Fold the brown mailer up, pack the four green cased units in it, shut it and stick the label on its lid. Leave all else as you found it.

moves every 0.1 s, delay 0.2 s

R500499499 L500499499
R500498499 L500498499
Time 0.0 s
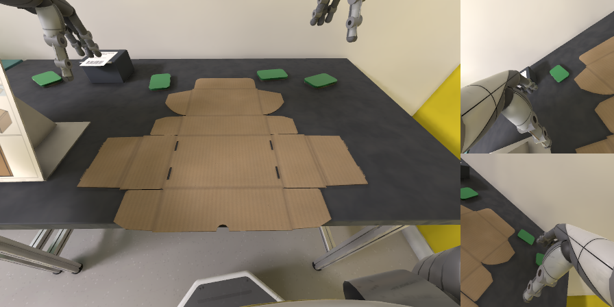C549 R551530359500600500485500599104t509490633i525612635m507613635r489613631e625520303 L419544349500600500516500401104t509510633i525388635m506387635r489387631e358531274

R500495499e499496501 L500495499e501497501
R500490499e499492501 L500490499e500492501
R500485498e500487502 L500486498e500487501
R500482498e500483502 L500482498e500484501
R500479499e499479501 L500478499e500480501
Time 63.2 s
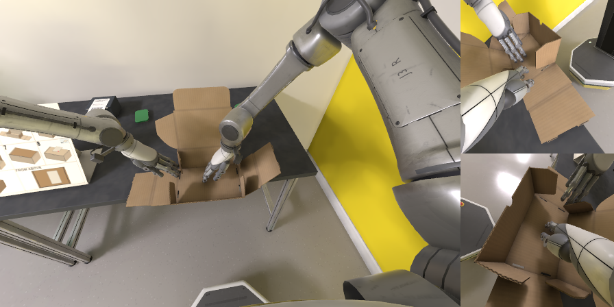C549 R500643342544590496411544511039t530604601i529655604m504665611r481657605e551518336 L423642342471596497405471488040t530395601i530343601m504335611r481343605e374527293

L518507507m500501500
L513505506m500501501
Rm500495505 L506502503r499499498
hold
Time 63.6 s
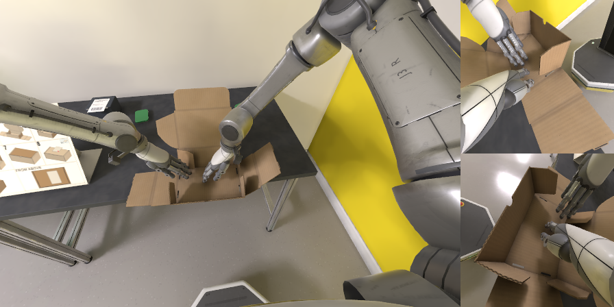C549 R500643342544590496411544511040t530604601i529655604m505665611r481657605e551518336 L431646344471596496405471488040t530395601i529345605m505334610r482344606e380528299

hold
Lr499500500
Rm501495506 Lr499499500
hold
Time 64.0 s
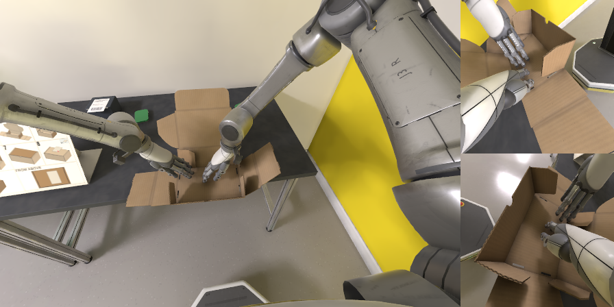C549 R500643342544590496411545511040t530604601i529655604m504665610r481657605e551518336 L433646345471596497405471488040t530395601i529345605m505334610r481344605e381529300

L495497497r499500500
L488494493r499502502
L479491491
L473489492r499500499
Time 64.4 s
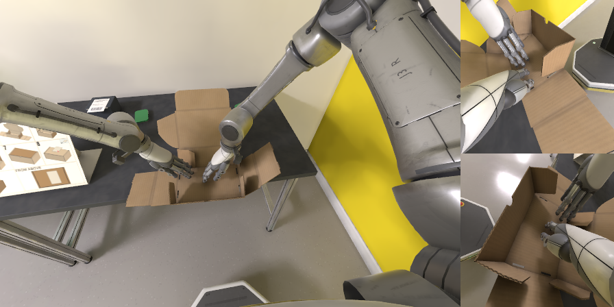C549 R500643342544590496411545511040t530604601i529655604m505666610r481657605e551518336 L432646345471596497405471488040t530395601i529345605m505334610r481342605e380529299

L471486499r499500499
L471484507r500499499e487498486
L469486507e488498486
Rm500496505 L466489501500499500500e486501484
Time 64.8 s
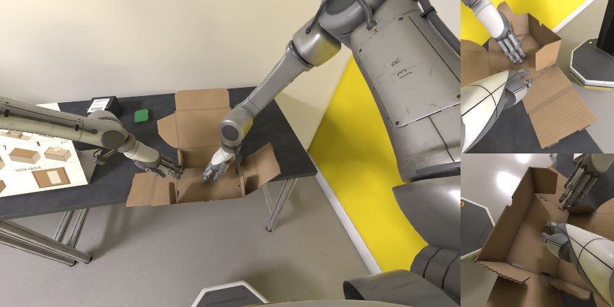C549 R500643342544589496411545511040t530604601i529655604m505665611r481657605e551518336 L422641342471596497405471488040t530395601i529345605m505334610r480344605e372527292

Rm500496505 L470489491501496498500
L477486484502491494500
Rm500497504 L488482475503486490500
L497480470503482487500
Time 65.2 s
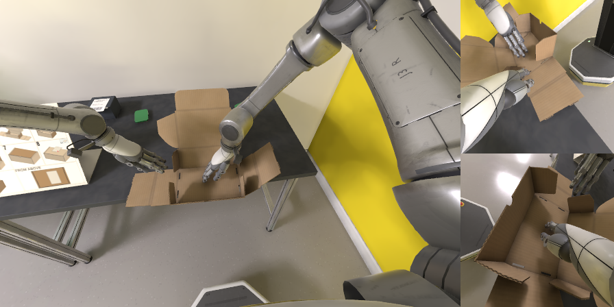C549 R500643342544590496411544511040t530604601i529655604m505666611r481657605e551518336 L408636343473596497405473485040t530395601i529345605m505334610r480343605e365526283

Rm500496504 L504480471503480486500
L508483476501480486500e486494464
Rm501497503 L513487486499480486500e493495478
Rm501497503 L517490495497479486500e498496490
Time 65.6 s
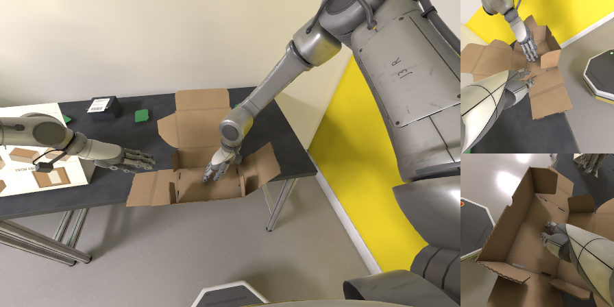C549 R500643342545589496411545511040t530604601i529655604m504666611r481657605e551518336 L407628332490600498408490462040t530395601i529345605m505334610r480343605e355523264

Rm501496503 L521493503494479486500e503497504
L525495509493479486500e508494516
L526497512493480487500
Rm501495505 L527497512492480487500
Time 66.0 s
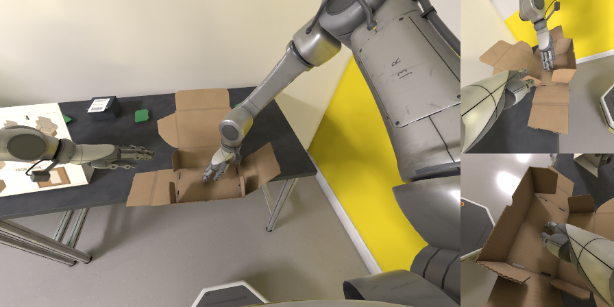C549 R500643343545589496411545511040t530604601i529655604m505666610r481657605e551518336 L414623329512599494424506435040t530395601i529345605m505334610r480343605e354520258

L527497512492480487500
L526498512492480487500
Rm500494507 L526498512493479488500
L526498512493479488500
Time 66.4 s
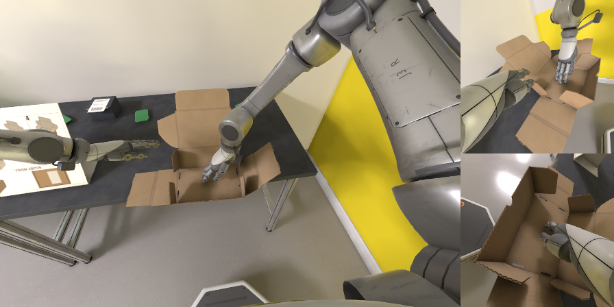C549 R500644342545589496411545511040t530604601i529655604m505665609r481657605e551519336 L425622334534593489448509415040t530395601i529345605m505334610r480343605e361514268

Rm500496506 L526497512492480488500
Rm500495506 L526498511492480487500
L526498511492479487500
Rm500495505 L527498510492479487500
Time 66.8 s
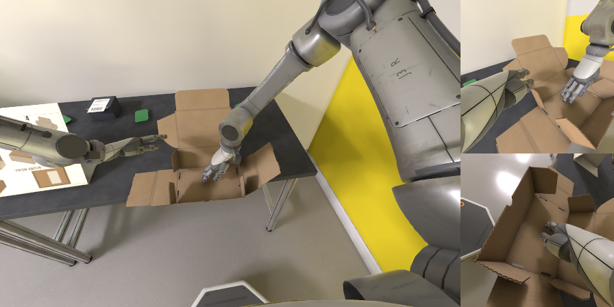C549 R500644342545589496411545511040t530604601i529655604m505666609r481657605e551518336 L437621339554584493478506403040t530395601i529345605m505334610r480343605e372509281

L527498511493480487500
Rm500495506 L526498510493481488500
L517499506495487492500
L507499502
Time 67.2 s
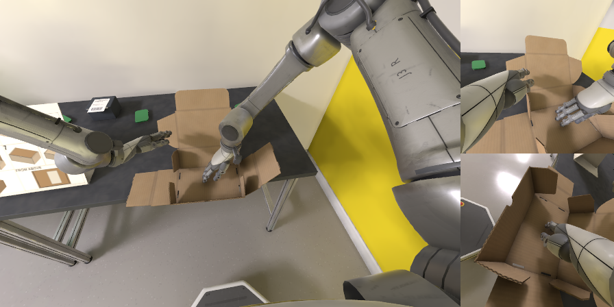C549 R500644342545589496411545511040t530604601i529655604m505666610r481657605e551518336 L448620345570572503509495401040t530395601i529345605m505334610r480343605e380509291

Rm500495506
hold
hold
hold
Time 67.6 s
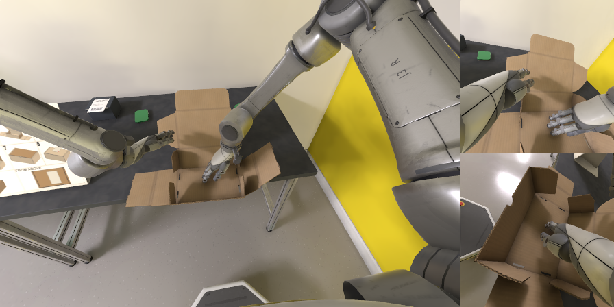C549 R500643342544589496411545511040t530604601i529655604m504666610r481657605e551518336 L453619346574567508520490403040t530395601i529345605m505334610r480343605e384510294

L500500500
hold
Rm501496505
hold
Rm501495505
Rm501493507 L500500500
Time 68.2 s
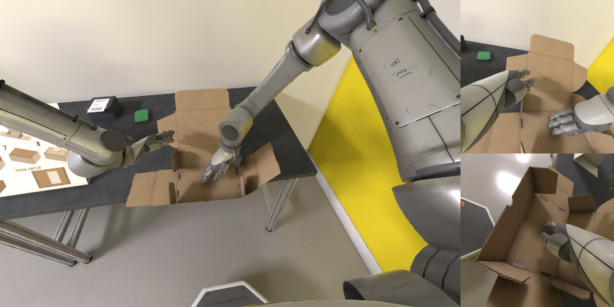C549 R500643342545589496411545511040t530604601i529655604m505666610r481657605e551518336 L453619347574567508520490402040t530395601i529345605m505334610r480343605e384510294

Lt499502502
Rm500495505 Lt494525521i499503502m500502501r501501501
Lt486568536i498507505m501509504r503504502
Lt480609525i497508504m501518504r505505501
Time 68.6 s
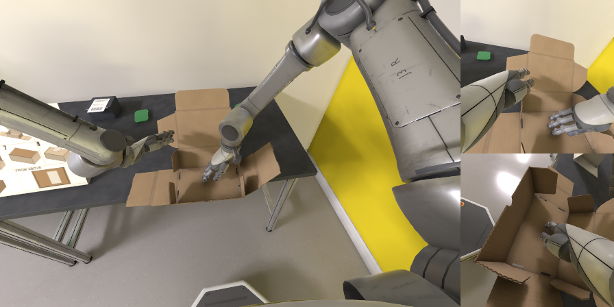C549 R500643342544589496411545511040t530604601i529655604m505665610r481657605e551518336 L453619347574567508520490402041t530397603i529345605m505334610r480343605e384510294

Lt482615497i497508504m501516501r507511503
Lt489582480i498506502m501512497r505509501
Lt495541481r503506500
Lr501502499
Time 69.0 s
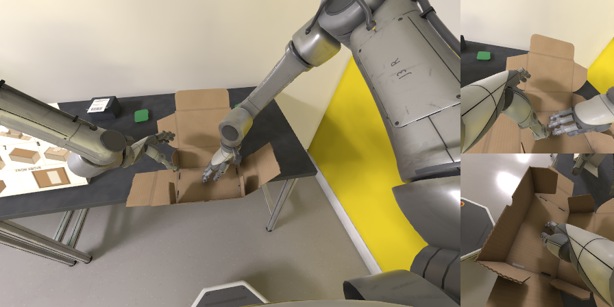C549 R500644342545589496411545511040t530604601i529655604m505666610r481657605e551518336 L453619347574567508520490402104t509513630i525356611m506354615r487353609e384510294

Lt500504495
hold
L501506500
L503518501500501500500
L504525500500502500500
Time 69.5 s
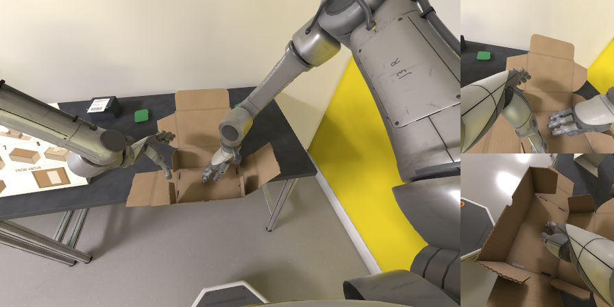C549 R500644342545589496411545511040t530604601i529655604m505666610r481657605e551518336 L453619347574567508520490402104t506539615i525358612m507357612r489357608e384510294

Rm501495506 L503521496
L502515493
L501511491
L501509490
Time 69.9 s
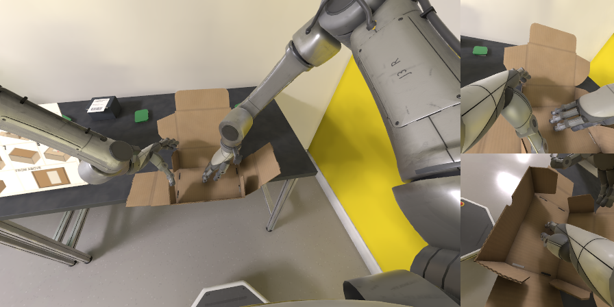C549 R500644342544589496411545511040t530604601i529655604m505666610r481657605e551518336 L454628346574567506518490402104t506539615i525358612m507357612r489357608e384517298

L502506489
L503503487
L503501485m498502501
Rm500494506 L503500483m497503501
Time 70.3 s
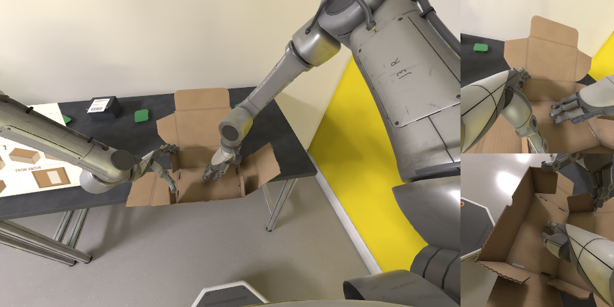C549 R500644342545589496411545511040t530604601i529655604m505666610r481657605e551518336 L455632342574567507518490402104t506539615i525358612m508355611r489357608e383521299

L504500483m497503502
L504501483
L504503484m496502502
L503503487
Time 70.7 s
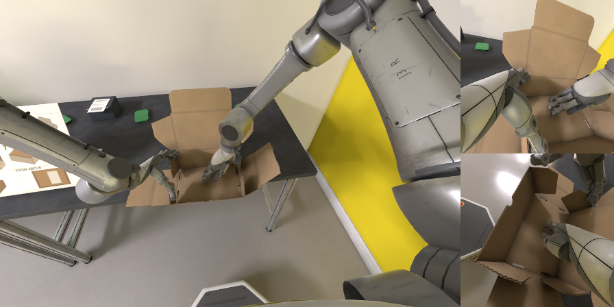C549 R500644342545589496411545511040t530604601i529655604m505666610r481657605e551518336 L456631336574567507518491402104t506539615i525358612m508357612r488356608e383521299

Rm501494507 L502502492
Lr501501501
Lm496500500
hold
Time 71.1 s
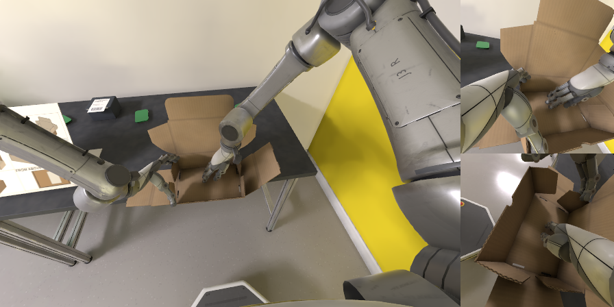C549 R500644342545589496411545511040t530604601i529655604m505666610r481657605e551518336 L457632331574567507518491402104t506539615i525358612m507358613r488356608e382523299

Lr501502501
R503499497498500494500
R502486493498502496500 Lr502502502
R506473491499502498500 Lm496499500
R513464492500501502500m500501499
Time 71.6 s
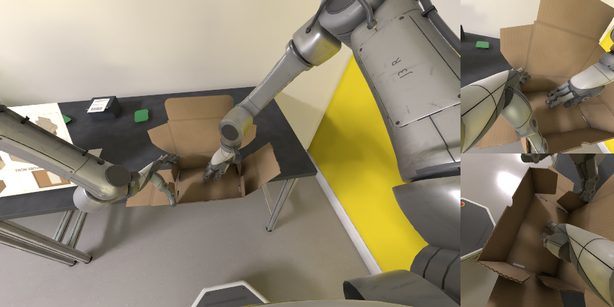C549 R501642342545589495412546511039t530604601i529655604m505664612r481657605e551518336 L457632331574567507518491402104t506539615i525358612m507358613r488356608e382523299

R523461495500499506500m499505495
R532461498500497509500m499505494 Lm495499499
R539463499500496511500 Lr502503501
R542467499500496513500
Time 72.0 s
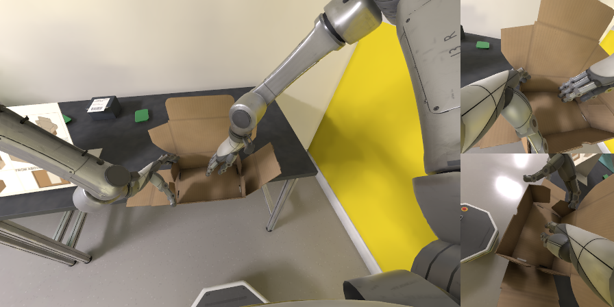C549 R507628339540592495409540511039t530604601i529655604m505664613r481657605e562507331 L457632331574567507518491402104t506539615i525358612m507358613r488356608e383523299

R543474498500495514500
R544481498500494514500
R546488497500494515500 Lm495498500r503503502
R548495497499494516500
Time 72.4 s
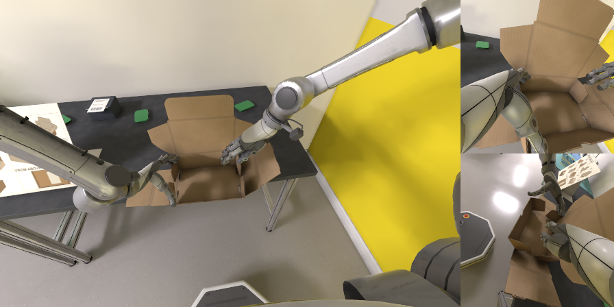C549 R523615339521598499402521504040t530604601i529655604m504665610r481657605e597508320 L457632331574567507518491402104t506539615i525358612m507358612r488356608e382523298

R550499497499493517500
R550502497499494517500
R549507498499495517500 Lm495499499r503503503
R548514500499496517500
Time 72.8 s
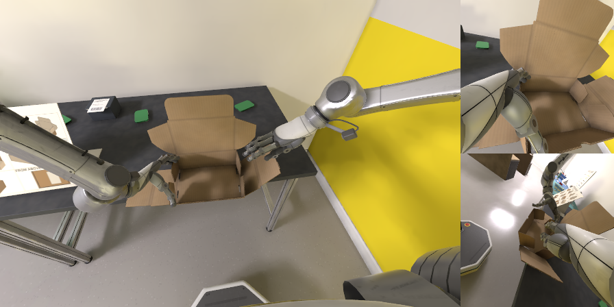C549 R541613338498600499400498494040t530604601i529655604m504665610r481657605e628525301 L457632331574567507518491402104t506539615i525358612m507357613r488356608e382523299

R548520502499498518500
R549526504498500518500 Lm494499499r503504502
R540524504499501515500
R521514502500501508500
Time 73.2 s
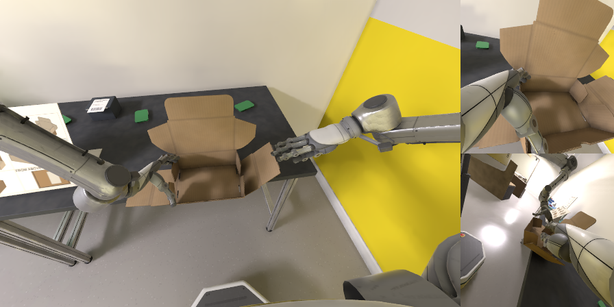C549 R563620338469595496406469490040t530604601i529655604m504665610r481657605e641537285 L457632331574567507518491402104t506539615i525358612m507358613r488356608e382523299

R505504500 Lr504504503
Lm494498498
hold
hold
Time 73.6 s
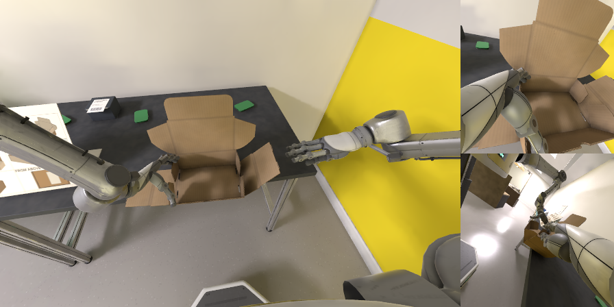C549 R567624339462592496408462490040t530604601i529655604m504665610r481657605e642540284 L456632331574567507518491402104t506539615i525358612m507358612r488356608e382523299

hold
Lr504505503
R500499498
hold
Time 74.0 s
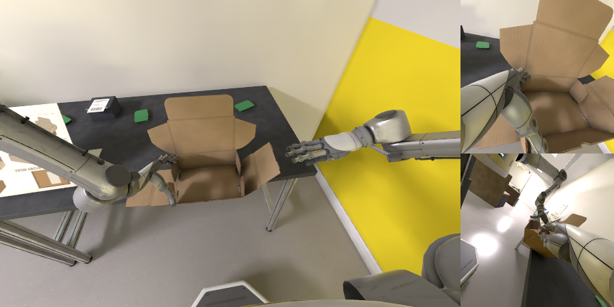C549 R568624339462593496408462490040t530604601i529655604m504665610r481657605e642540284 L456632331574567507518491402104t506539615i525358612m507358612r488356608e382523299

Lm494497499
Lr505505503
hold
Rt498493508i500496505m500498502r500499500
Rt492464527i499488513m501487512r502494506
Rt485427536i497472524m502471520r504484514
Rt482404524i497464524m502465519r506470521
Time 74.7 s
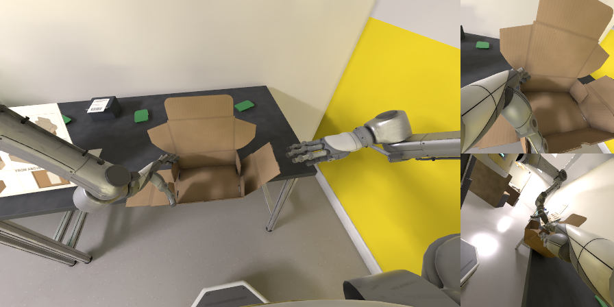C549 R568624339462593496408462490042t529600606i528653607m504664611r481656606e642540284 L456632331574567507518491402104t506539615i525358612m507357612r488356608e382523299

Rt486419507m501467513r506470518 Lr505506504
Ri499484507m500478506r504481510
Rt497479496m500485503r502485505
Rt499493498
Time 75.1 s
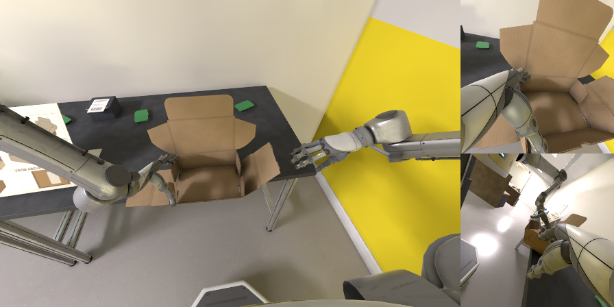C549 R568624339462593496408462490096t512510638i525618632m506628633r487628626e642540284 L456632331574567507518491402104t506539615i525358612m507357612r488356608e382523299

R498500500t500502500i500494501m500495500r500492501
R486511508499499505500t501507501i500491501m500494500r500494500 Lm493497498
R472523517498498511500t501509501i500489501m500492500r500492500e485529536
R466529521498498513500t502510500i500490500m500490500r500490500 Lr506506504
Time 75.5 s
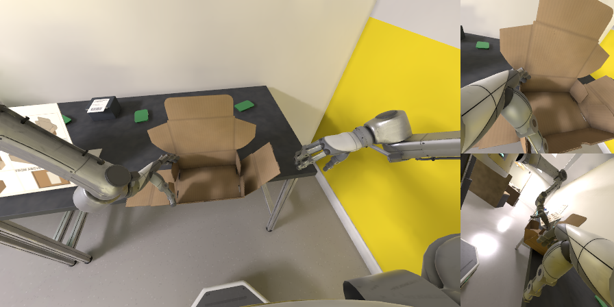C549 R567625340462592496408461490102t509492634i525609635m506612635r489612631e641542286 L456632331574567507518491402104t506539615i525358612m507357613r488356608e382523299

R468527521499498512500t502510500i500490500m500489500r500489500
R475521515500499510500t501509500i500495500m500489500r500489500
R481514510500500507500t501503500i500495500m500490500r500494500
R489507505500500504500t501503500i500496500m500495500r500494500
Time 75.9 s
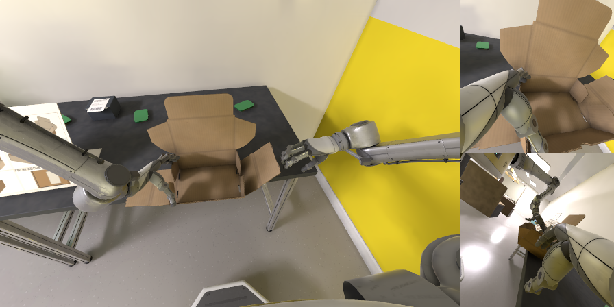C549 R555634347447585492416447489080t511504634i525597635m506601635r489601631e635553298 L456632331574567508518491402104t506539615i525358612m507357613r489356608e382522298

R495503501t500503500m500497500
hold
Rt500504500i500496500m500497500 Lr506507503
Rt500499500i500499500m500499500
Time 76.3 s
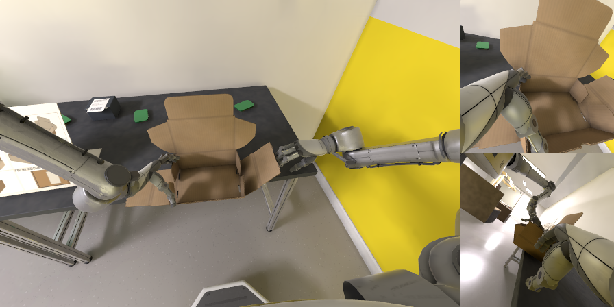C549 R550638350441581491420441489067t512509634i525592635m506592635r489593631e632560302 L457632331574567508518491402104t506539615i525358612m507357613r489356608e382522299

R499498499t500501500i500499500m500499500
R494494499500500501500t500499500i500502500m500501500
R489489498i500501500 Lm492497497
R483485497500500502500 Lr506507504
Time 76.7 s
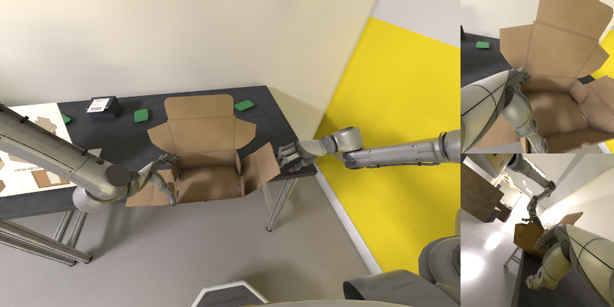C549 R550638350442581491420441489064t512510634i525590635m506591635r489592631e632560302 L457632331574567507518491402104t506539615i525358612m507358613r489357608e382522299

R479482497500500504500
R477482497500500505500
R476483496499500505500
R476484496499500505500
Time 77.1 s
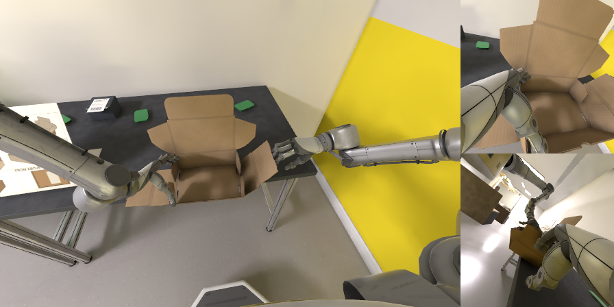C549 R544633349439579491422438489064t512510634i525591635m506591635r489592631e632559302 L457632331574567507518491402104t506539615i525358612m507358612r489357608e382522299

R476484497500500505500 Lr506506505
R475486496500500505500 Lm492496498
R473489496499500505500e492505509
R472493496499500505500
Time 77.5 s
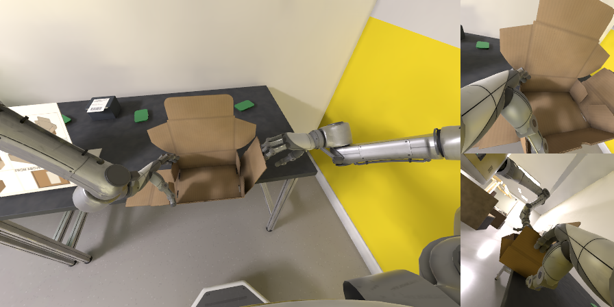C549 R534626348434574490427433489064t512510634i525591635m506591635r489592631e631559304 L457632331574567507518491402104t506539615i525358612m507358612r489357608e382522299

R472495496500500504500m501500500 Lr506507505
R472496496500501503500 Lr506508504
R472496496500501503500 L500501499
R478497496500500503500 L500502498
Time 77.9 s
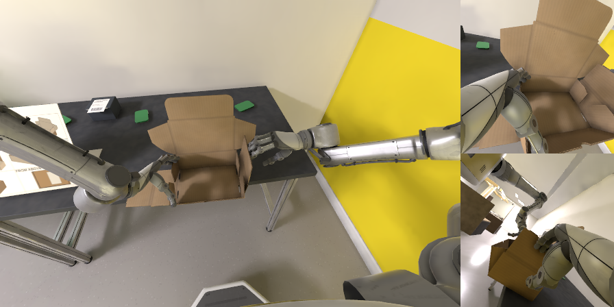C549 R521623347429569489432428490064t512510634i525591635m507591635r489592631e627564308 L457632331574567508518491402104t506539615i525358612m507357612r489356608e382523299

R487497498 L501504496
R494498499i500501500 L502505494m491497498
R497499499m499501500 L502506493r505508505
L502508494499501499500
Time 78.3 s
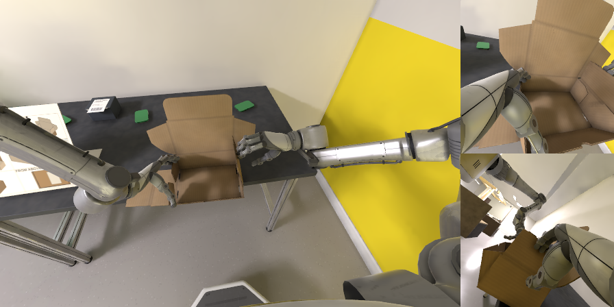C549 R513622346426567489434426490064t512510634i525590635m507591635r489592631e625567310 L457633331573567508518492402104t506539615i525358612m507357612r489356608e382523299

Ri500502500 L501510495500501499500
L501511495501501499500m490498498r504509506
L501512496501501499500
L501510497500501498500m488499499r503510507
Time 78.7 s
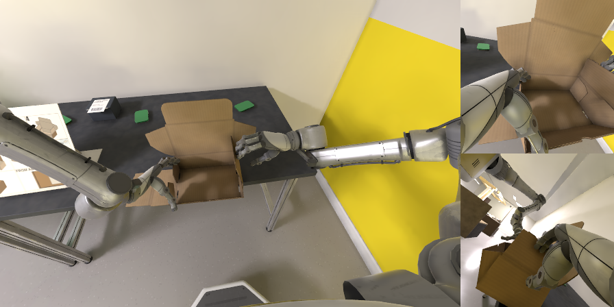C549 R513622346426567489434426490064t512510634i525590635m506591635r489592631e625567310 L457635329573568510518495402104t506539615i525358612m508356612r490355607e381527300

Lm487500500
Lr502511508
L501505498m486501501
Lm485502501r502512508
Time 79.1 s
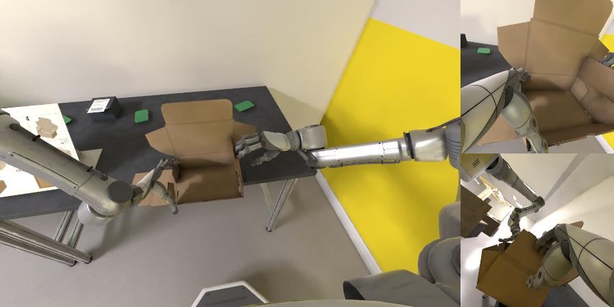C549 R513622346426567489434426490064t512510634i525591635m506591635r489592631e625567310 L457637329572568514518502402104t506539615i525358612m509355610r490355607e380531301

Ri500502500 Lm485502501r502512508
Lm485502502r502512508
R498499500 Lt500501500m485502502r502512508
Lm484503502
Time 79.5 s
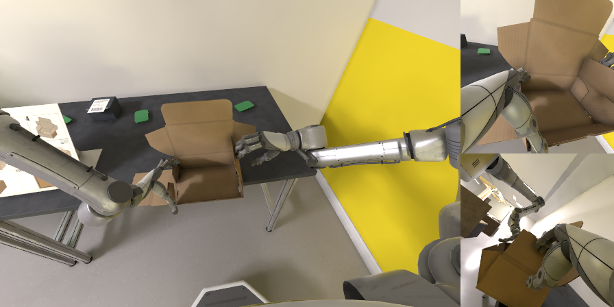C549 R513622346426567489434426490064t512510634i525591635m506591635r489592631e625567310 L457637329572568515518502402104t506539615i525358612m509356611r490355607e380531301

Lr502512508
L501506498494500497500t500501499r502512508
Lm484503501
Lt500501498m484504501r502512508
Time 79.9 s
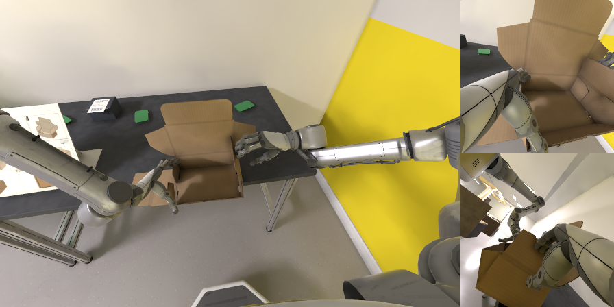C549 R512622346426567489434426490065t512510634i525591635m506591635r489592631e624567310 L457637329572568515518503402104t506539616i525358612m508356612r489356608e380531301

L501506497t500501498m483504501
Ri500501501 Lt501491508
Lt501489510
hold
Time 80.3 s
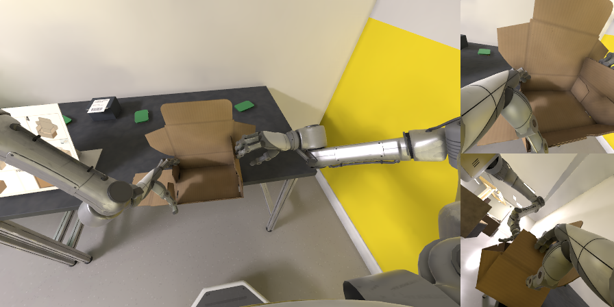C549 R512622347426567489434426490065t512510634i525591635m506591635r489592631e624567310 L457637329572568515518503402104t506539614i525358612m508357612r488357608e381531301

hold
hold
Ri500502499
hold
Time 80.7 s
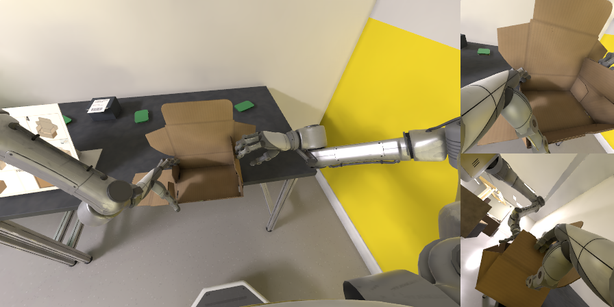C549 R513622347426567489434426490064t512510634i525590636m506591635r489592631e624567310 L457636329572568514518502402104t506532622i525358612m507357612r487356608e381531301

Ri500503499
hold
hold
hold
hold
